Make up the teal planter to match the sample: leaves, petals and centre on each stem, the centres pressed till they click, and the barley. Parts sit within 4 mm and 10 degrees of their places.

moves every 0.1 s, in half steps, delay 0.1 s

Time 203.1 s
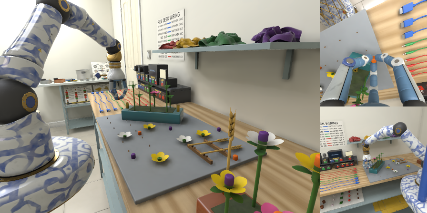C516 R448548487500600500549500587009t500488646i511506646m488507646e419464416

R594446505500536500500
R596448493500536500500
R596452481500536498500
R596458469500532498500
R591462459500528500500
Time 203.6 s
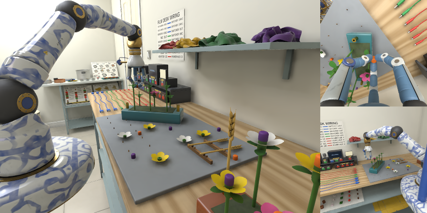C516 R474534486500600499576500566009t500488646i511506646m488507646e431469418

R581478453500524500500i491496495
R565496453500518500500
R540514467500510500500
R518528484500504498500
R506528494
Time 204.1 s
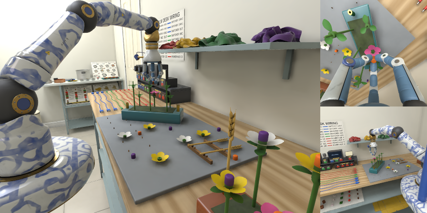C516 R491532475500600499585501552009t500489646i510506646m488507646e438469415

R500518498
R500510500
hold
hold
hold
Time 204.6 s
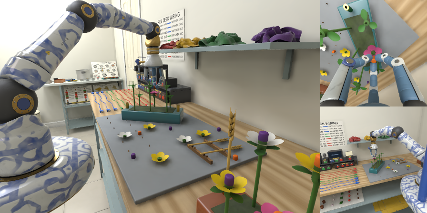C516 R492536475501600499586500552009t500489646i510506646m488507646e437469415

hold
R498502500
R496506500
R494510500e492500504
R494510500e492502506
R496510500
R500510500
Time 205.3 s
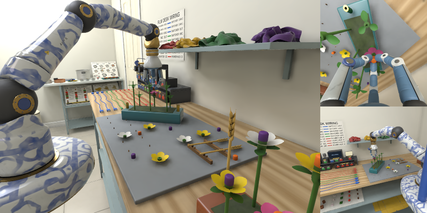C516 R490538475501600499585500552009t500489646i510506646m488507646e436469416

R500510500
R500510500
R500508500
R500508500
R498506500
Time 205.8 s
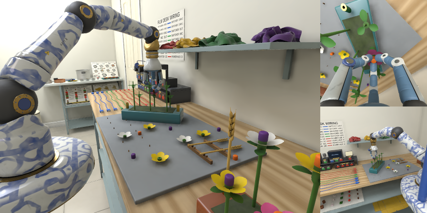C516 R491541475501600499586500552009t500489646i510506646m488507646e436469416

hold
hold
R498500500
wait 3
R500498500t500503499i496497498m506497497
R498496500t500501500i499500500m501500500
R498496500t500499500i501500500m499500500
R498494500t500498500i501501500m499501500
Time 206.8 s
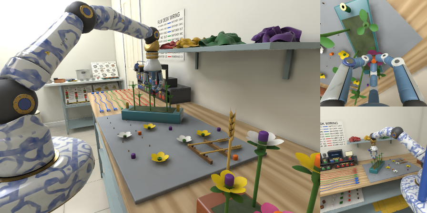C516 R490541475501600499585500552012t500488646i511508646m486508647e436469416

R500494500t500498499i502501499m499501499
R500494500t500497499i502501499m498501499
R500484500t500491500i507504500m493504499
R500468496t500485501i512506501m489506500
R492446480500502500500t500482501i516509501m485508501
